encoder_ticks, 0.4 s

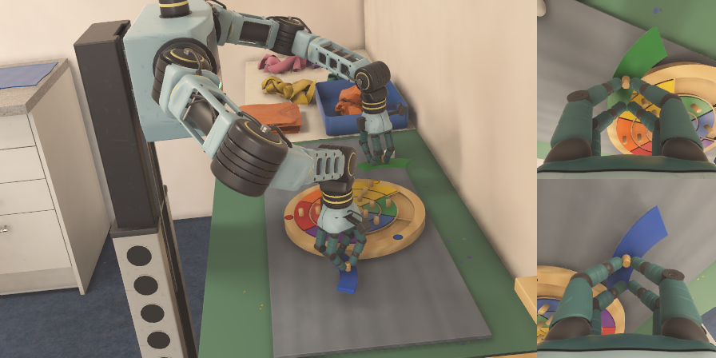R joints 69 69 -105 123 -117 66 32, 340 -254 72, 0 0 -100, -87 -49 0, 8, tips 19 -12 131, 19 12 131, -19 9 129, -19 -7 129. L joints 67 36 -87 89 -110 78 -17, 495 150 97, 4 0 -100, 31 -95 1, 8, tips 19 11 131, 19 -13 131, -19 -8 129, -19 9 130. Torso joints 790. Base. Camera 218 -1324 812, -1 89 -45, 99 -4 -10
2831,2833,856,3453,712,2800,2410,8,19,-12,131,19,12,131,-19,9,129,-19,-7,129,2810,2459,1053,3059,792,2930,1852,8,19,11,131,19,-13,131,-19,-8,129,-19,9,130,790,0,0,2048

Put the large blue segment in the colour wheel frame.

2831,2834,856,3453,712,2800,2410,0,19,-8,129,19,4,128,-19,8,129,-19,-6,129,2857,2300,995,2976,778,2904,1373,0,19,8,130,19,-8,129,-19,-8,130,-19,9,129,790,0,0,2048
